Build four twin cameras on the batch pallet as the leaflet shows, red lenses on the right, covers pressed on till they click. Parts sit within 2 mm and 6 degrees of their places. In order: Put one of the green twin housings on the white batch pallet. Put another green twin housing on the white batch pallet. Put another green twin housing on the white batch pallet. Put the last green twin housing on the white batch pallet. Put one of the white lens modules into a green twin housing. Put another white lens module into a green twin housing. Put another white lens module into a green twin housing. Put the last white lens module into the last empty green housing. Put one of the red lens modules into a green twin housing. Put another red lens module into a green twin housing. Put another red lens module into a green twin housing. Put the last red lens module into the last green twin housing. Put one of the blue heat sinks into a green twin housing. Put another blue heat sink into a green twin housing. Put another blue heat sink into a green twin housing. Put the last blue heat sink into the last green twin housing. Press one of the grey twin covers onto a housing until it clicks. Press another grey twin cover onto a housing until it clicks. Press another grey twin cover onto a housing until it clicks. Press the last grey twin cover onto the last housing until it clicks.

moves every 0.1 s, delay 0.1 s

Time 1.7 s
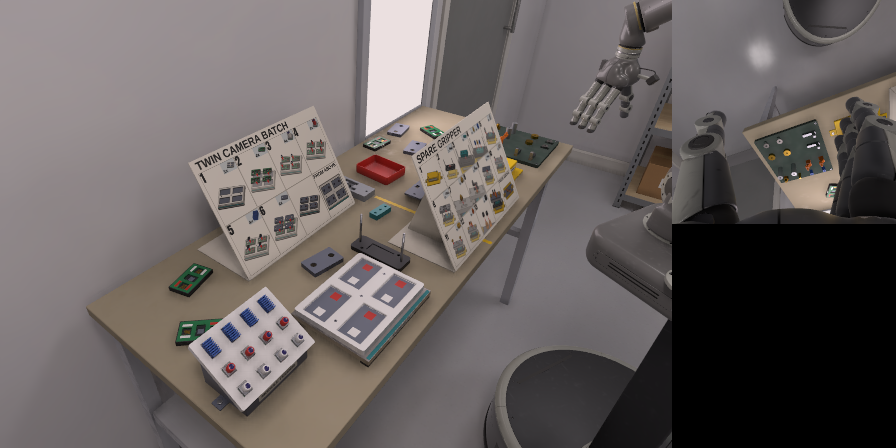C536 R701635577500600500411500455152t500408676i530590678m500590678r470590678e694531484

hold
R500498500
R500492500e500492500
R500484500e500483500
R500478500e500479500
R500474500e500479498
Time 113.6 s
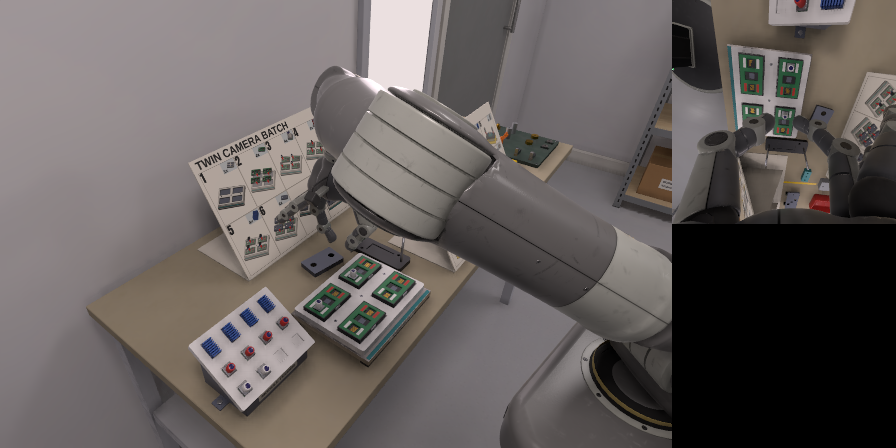C536 R503635427500600500418500557023t500476676i530625657m500522678r470625657e517543331

B454500501
B459500501
B472500500
hold
hold
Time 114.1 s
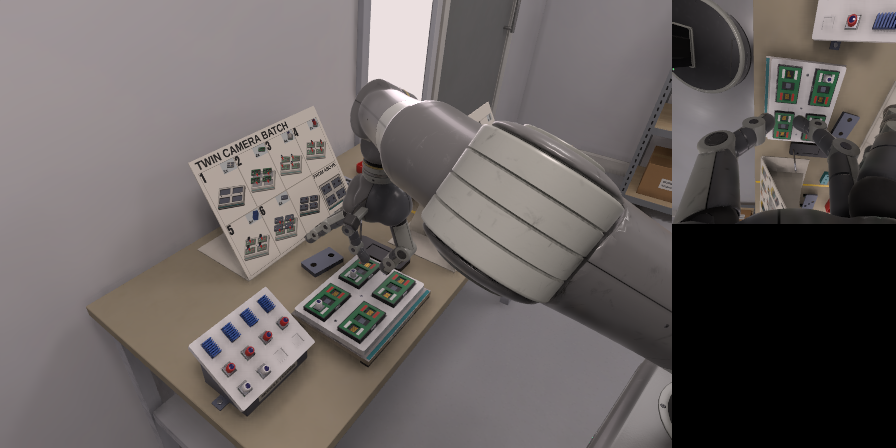C536 R518635411500600500418500557023t500476676i530625657m500522678r470625657e532543316

hold
hold
hold
hold
hold
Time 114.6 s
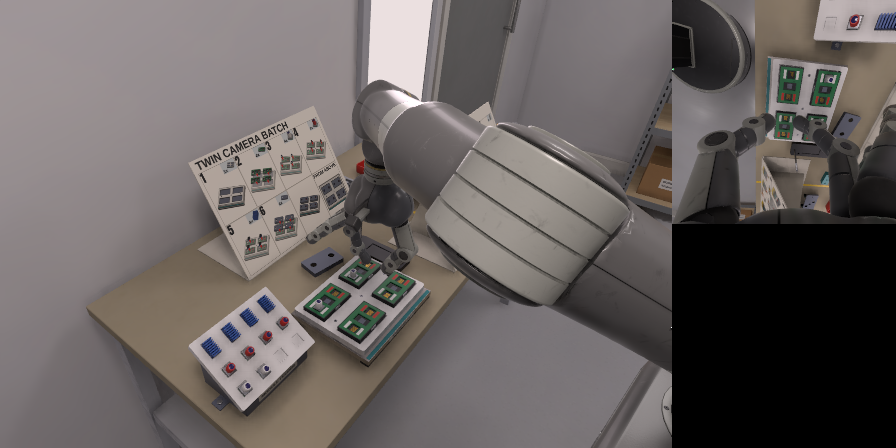C536 R519635411500600500418500557023t500476676i530625657m500522678r470625657e532543316

hold
hold
R499501500
R495502498500499502500
R491503495500498504500
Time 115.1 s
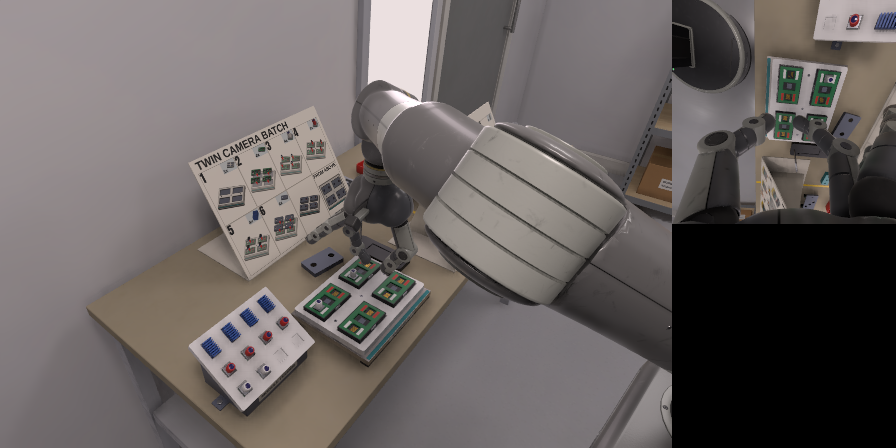C536 R519635411500600500418500557023t500476676i530625657m500522678r470625657e532544316

R487503493499497506500e505492498
R482504491499495507500e507489499
R478505489500494509500e509488498
R474506485500494511500e510487496
R471505481500494512500e511486496
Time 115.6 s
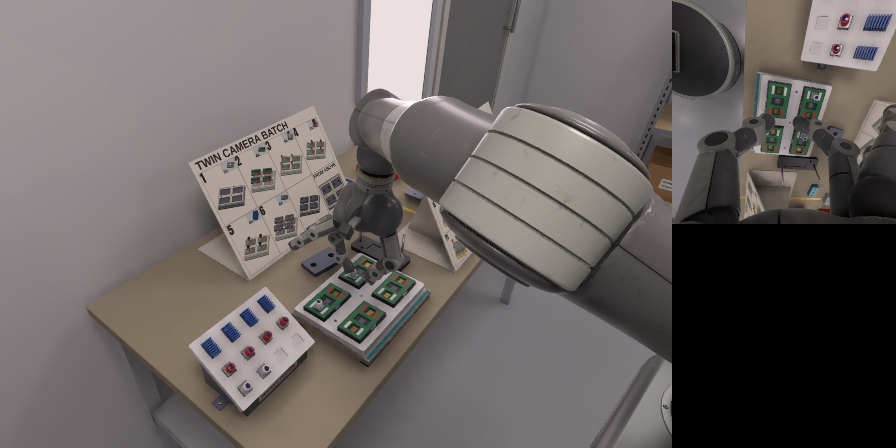C536 R511637407490600499415492552023t500476676i530625657m500522678r470625657e535539315

R468503479500494513500e513484497
R466502476500493514500e515482497
R464500472500493515500e517481497
R464499469501493515500e519480497
R464496466502493515500e522479497
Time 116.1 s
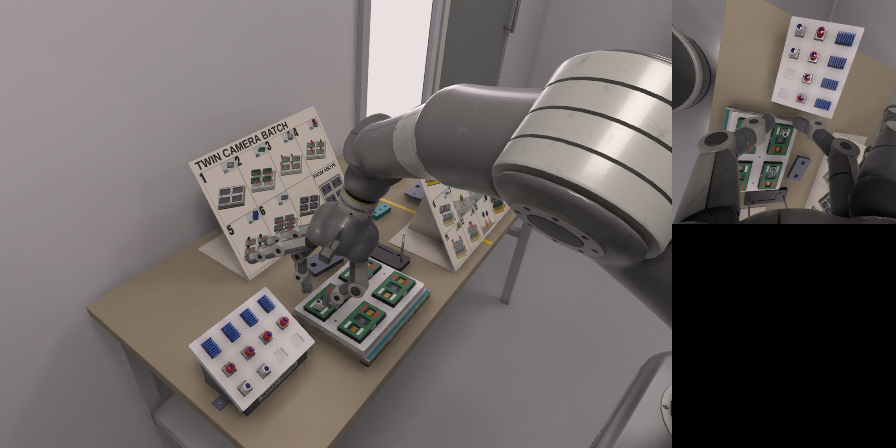C536 R491639394465593495414469540023t500476676i530625657m500522678r470625657e542531313

R465493462502493515500e524479497
R468491459502494514500e525479498
R470490457502495513500e526478499
R474491459503497512500e525480502
R479495470503501509500e521484506
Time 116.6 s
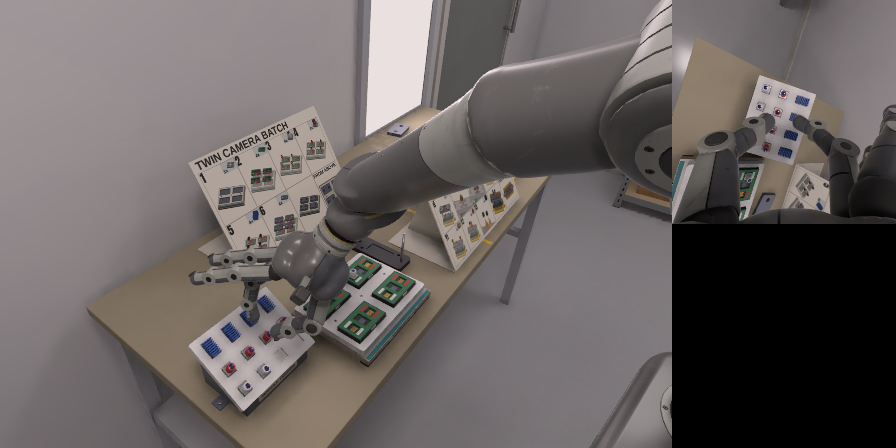C536 R472635373442581493421446528023t500476676i530625657m500522678r470625657e555519311

R484500482503505506500e516489510
R488502488503507504500e514491511
R492501488503507502500e514491511
R495499489503507500500e513492510
R498499495504508499500e511493509
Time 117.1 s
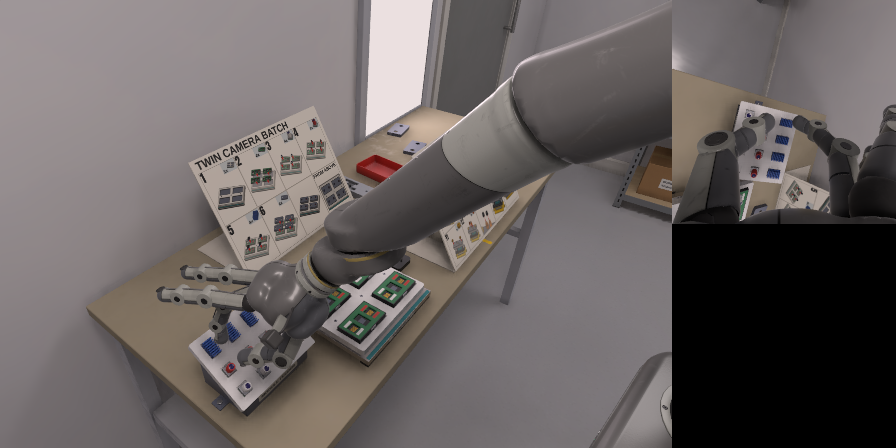C536 R463635361434575503429436531023t500476676i530625657m500522678r470625657e564513316

R500499499504509498500e510494510
R503499501504508497500e510495510
R505497501504508496500e510495509
R507496500503509496500e510495508
R507490503501512497500e512494507
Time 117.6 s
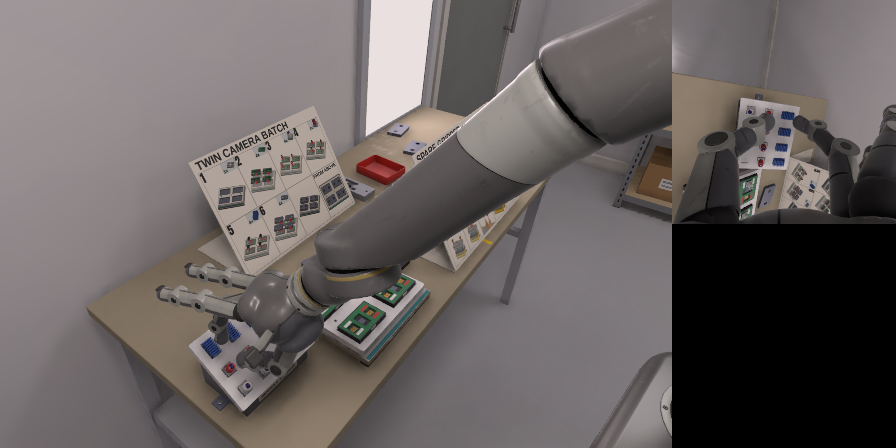C536 R464634361439577518432437537023t500476676i530625657m500522678r470625657e570510321

R509484509498516499500
R510478513495519501500
R511477513493520501500
R512478510493520501500
R513481507493518501500
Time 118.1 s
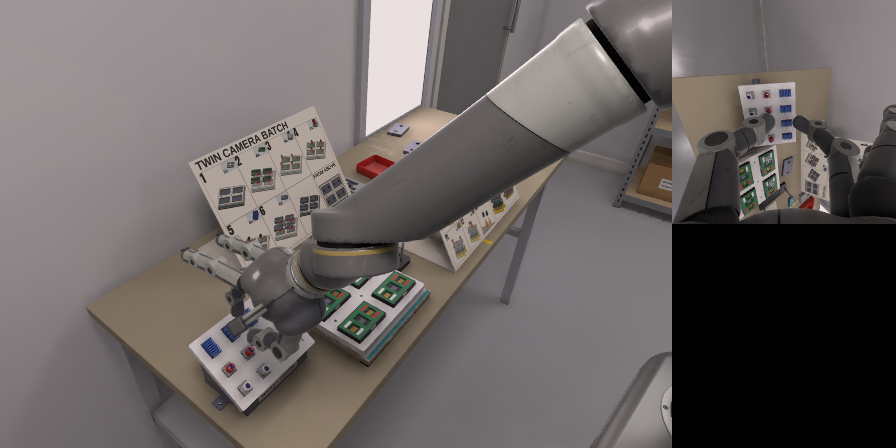C536 R469625366448579531446441560023t500476676i530625657m500522678r470625657e578506325

R512483503493515501500
R512485502493514500500
R510488501494511500500e512497503
R509491499495509500500e510497504
R508492499496507500500
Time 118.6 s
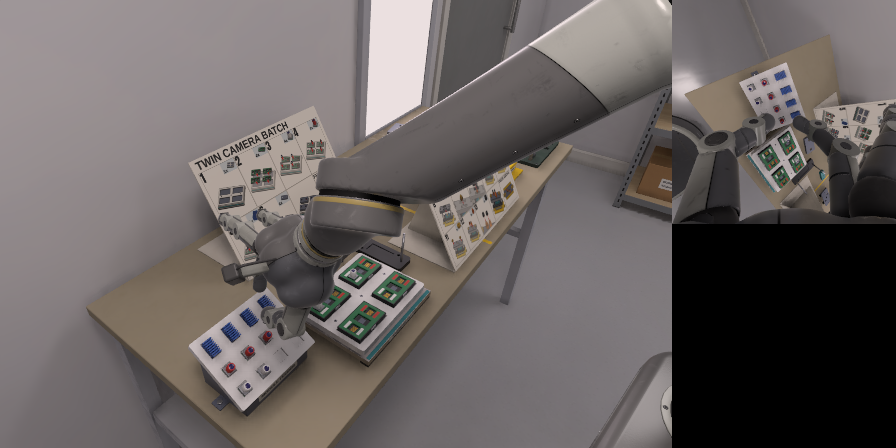C536 R476616368456583535466449579023t500476676i530625657m500522678r470625657e586503325

R505494499497505500500
R503497499498503499500
R502499500499502499500
hold
R500499500
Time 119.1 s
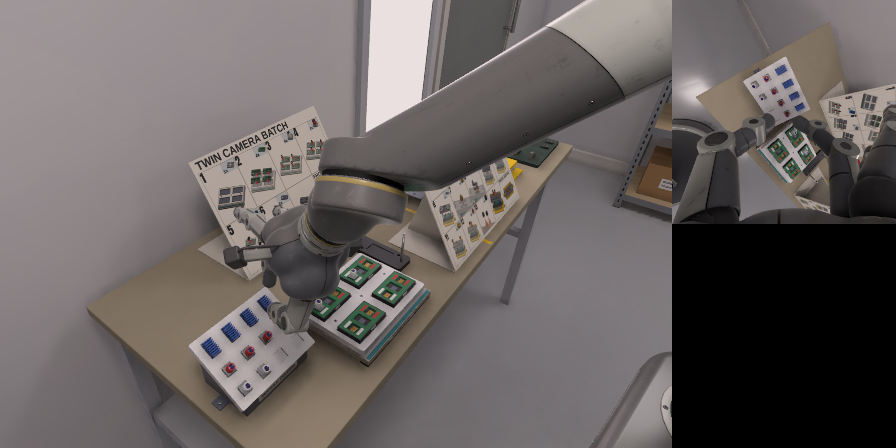C536 R479613367460585534474454585023t500476676i530625657m500522678r470625657e589502326

hold
hold
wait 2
R500504500e500504500
R500510500e500510500
R500516500e501517500
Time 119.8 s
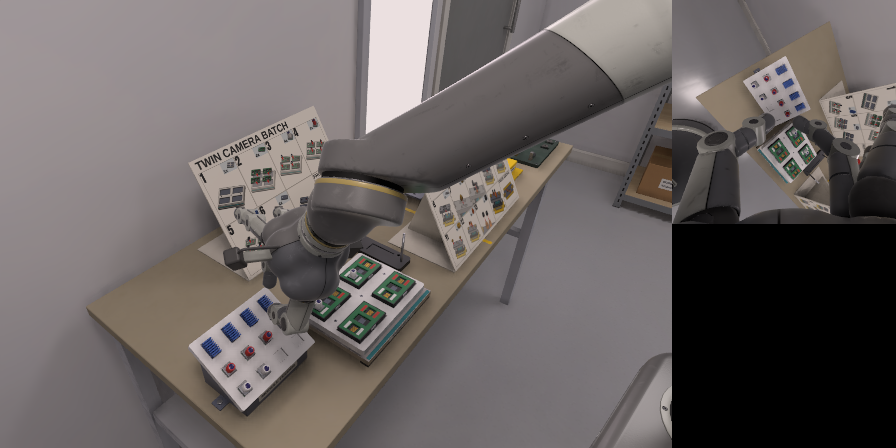C536 R479614367460585534474454585023t500476676i530625657m500522678r470625657e589503326

R500521500e500521500
R500526500e498522501
R500525500e498521501
R500522500e500520500
R500520500e500520499
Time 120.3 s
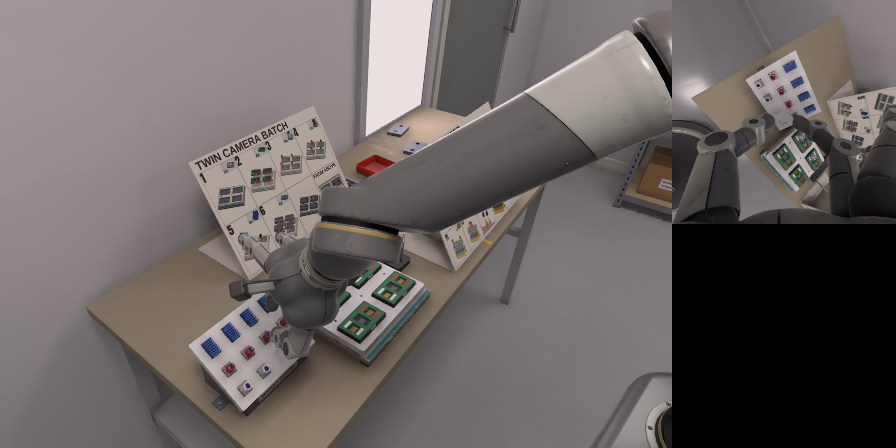C536 R479627367460585534474454585023t500476676i530625657m500522678r470625657e588514326

R500520500e501520500
R500521500e500520500
R501520500e500520500
R500520500e500520500
R500519501e501520500
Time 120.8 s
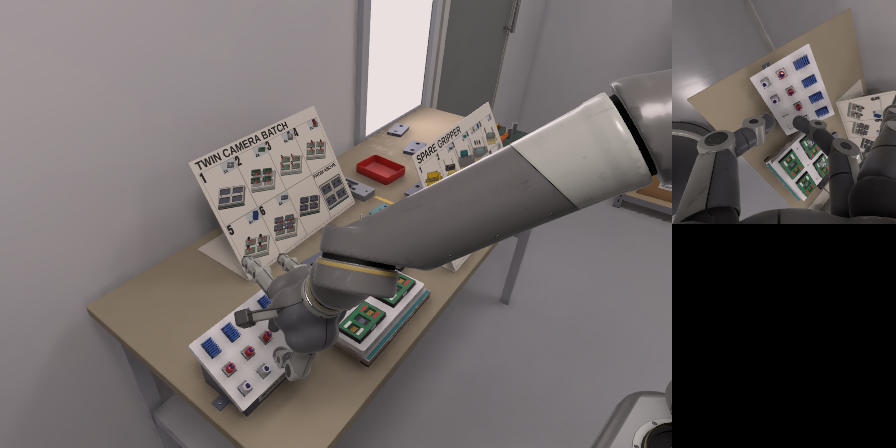C536 R479638367460585534474454585023t500476676i530625657m500522678r470625657e588525326

R500520500e501520500
R501519500e501520500
R500515500e503519499
R500508500e504514499
hold
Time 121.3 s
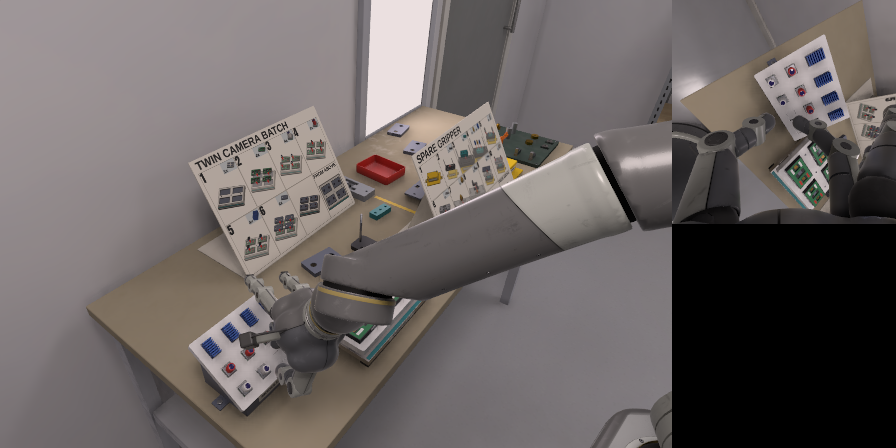C536 R479647367460585534474454585023t500476676i530625657m500522678r470625657e589536326

hold
hold
hold
hold
R495511504
R490522508
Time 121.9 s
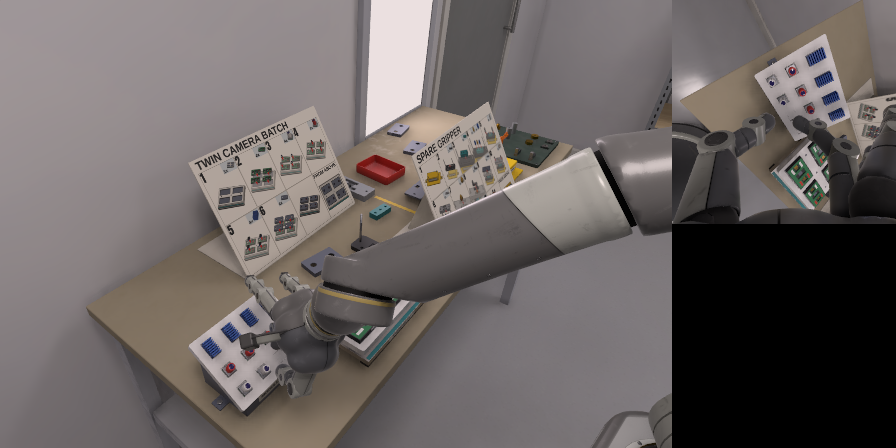C536 R479648367460585534474454585023t500476676i530625657m500522678r470625657e589537326

R488525510
R491520508
R496511504
hold
hold
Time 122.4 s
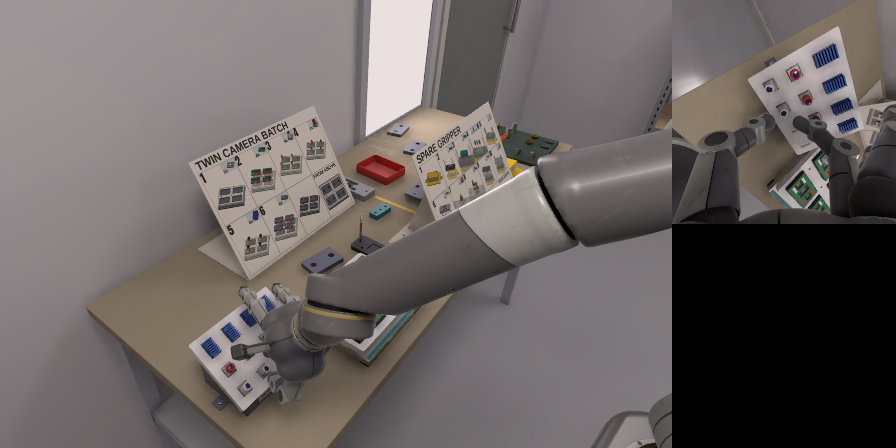C536 R474658371460585534474454585023t500476676i530625657m500522678r470625657e579541328

R500500500
hold
R500500500
hold
hold
R497506503
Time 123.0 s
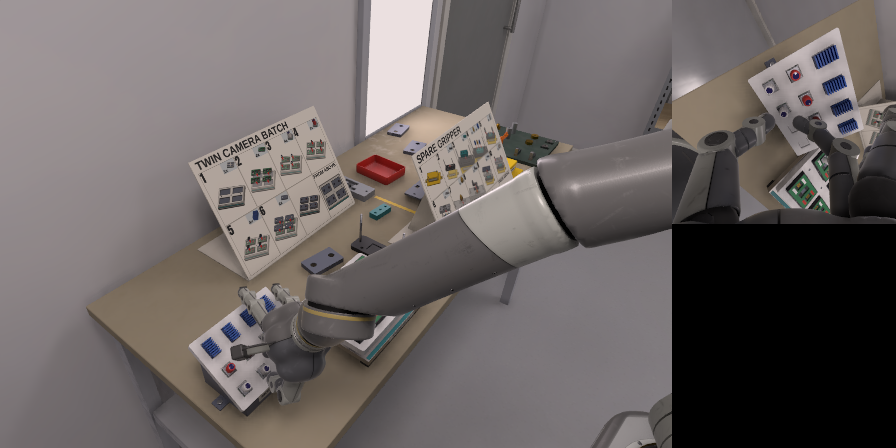C536 R474658371460585534474454585023t500476676i530625657m500522678r470625657e579541328

R495511505
R494512505
R496508503501500501500
R498506502
R498505502
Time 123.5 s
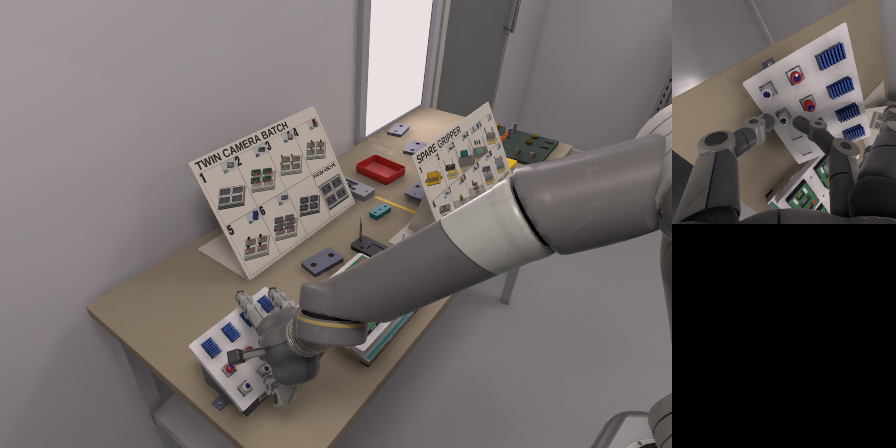C536 R472663373460585535475453585023t500476676i530625657m500522678r470625657e575543329

hold
hold
R500500500
hold
hold
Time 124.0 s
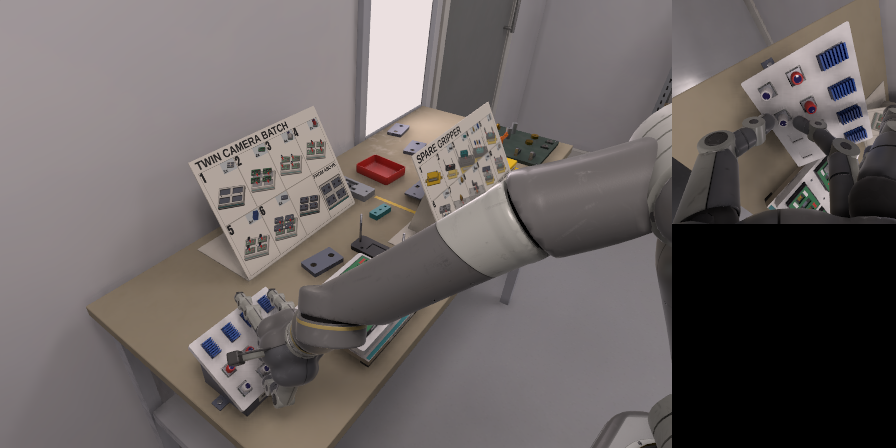C536 R471664374459584535475453585023t500476676i530625657m500522678r470625657e573543329

hold
Rt500503500m500496500
Rt500504500m500495500
Rt500504500m500495500
Rt500504500m500495500
Rt500504500m500495500
Rt500504500m500495500
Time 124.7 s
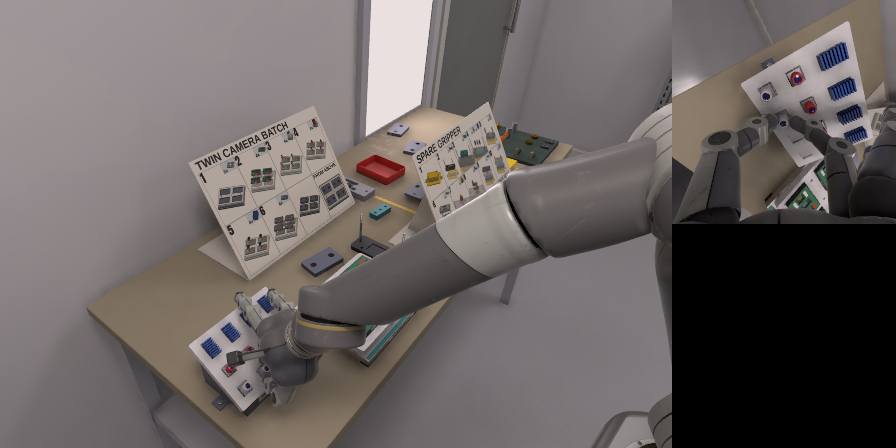C536 R471664374459584535475453585013t500480676i530625657m500516678r470625657e573543329

Rt500499500m500499500
Rt500502499i500498501m500495498r500498501
Rt500505497i500493506m500490495r500494505
Rt500509497i500493506m500487494r500493506
Rt500508497i500492506r500492506
Ri500492506r500492506
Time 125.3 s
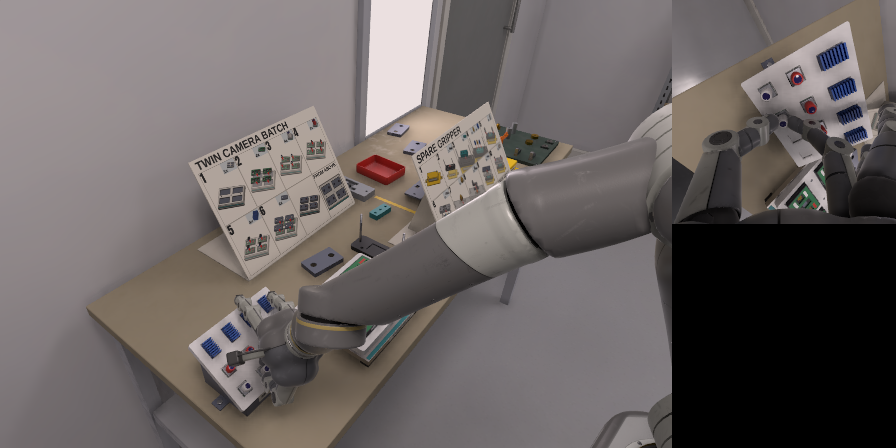C536 R471664374459584535475453585009t500481675i530620661m500514677r470620661e573543329

Ri500492506r500492506
Ri500492505r500492505
Ri500492505r500492505
R501498499i500492505r500492505
R504491496i500492505r500492505
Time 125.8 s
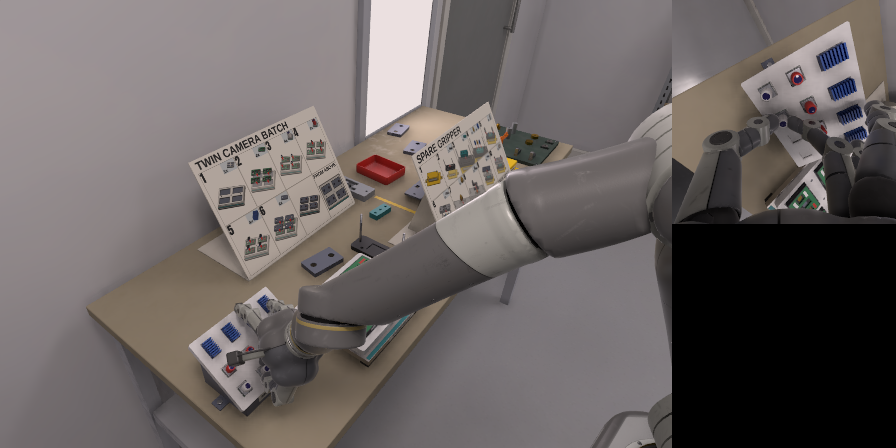C536 R471664374459584535475453585009t500482675i530609669m500514677r470609669e573543329

R510484495499500499500i500492504r500492505
R520480503497500497500i500493504r500493503
R529481513495500494500
R533489524493500490500i500496502r500497501
R533498530491500488500r500498501
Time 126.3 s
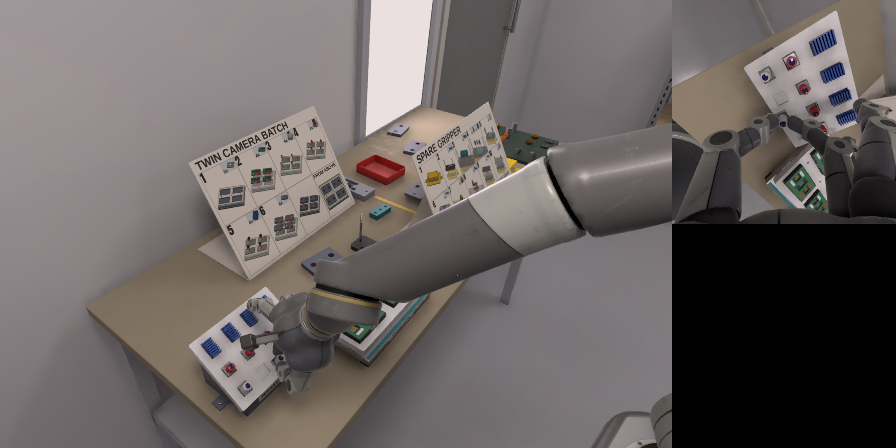C536 R480656375463587532473457586009t500482675i530598675m500514677r470597675e583539330

R531502533490501487500
R532502533489501487500
R532503534489501487500
R532504534490501487500
R531508533492500489500
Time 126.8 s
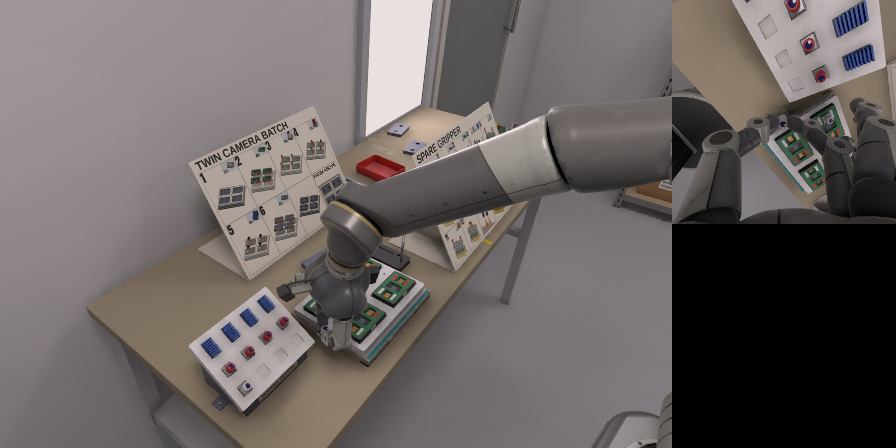C536 R498656392485598515466480592009t500482675i530595677m500514677r470595676e584541340

R527512529494500491500
R517517519496501494500
R506519508
R502512502500500499500
hold
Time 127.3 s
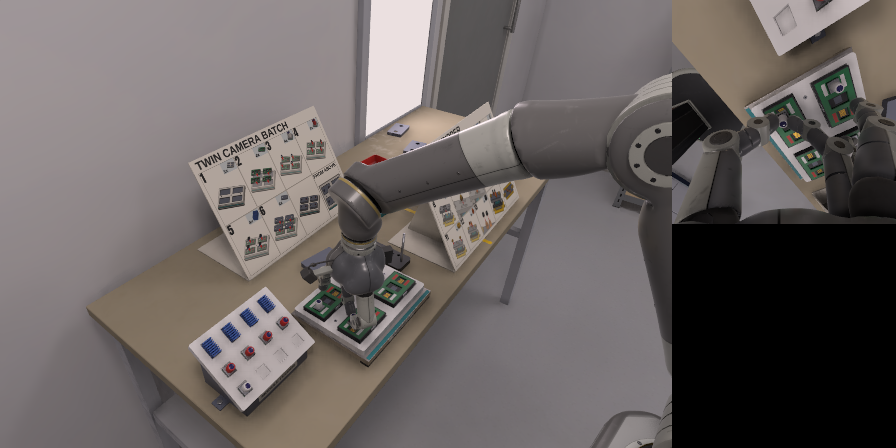C536 R509664404498600505465495594009t500482675i530595677m500514677r470595676e579545349

hold
R500500500
hold
hold
R499502500
R499504500
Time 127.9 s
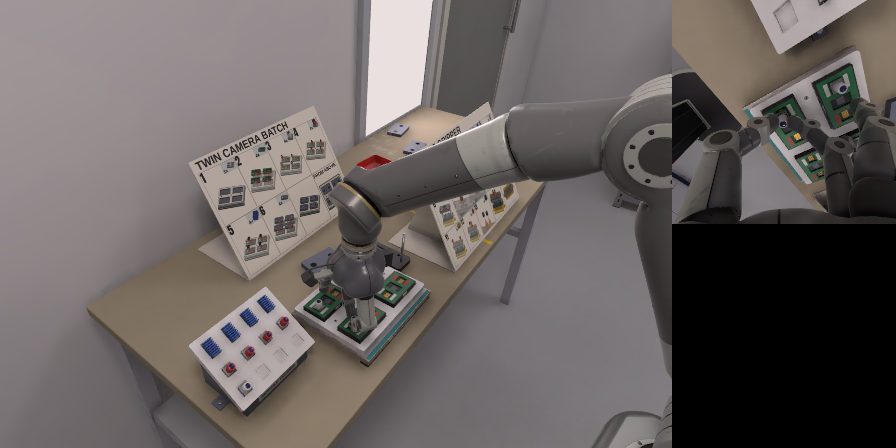C536 R509665404499600505465494594009t500482675i530595677m500514677r470595676e579545349

R500505501
R500505500
R500504500
R500503500
R500503500
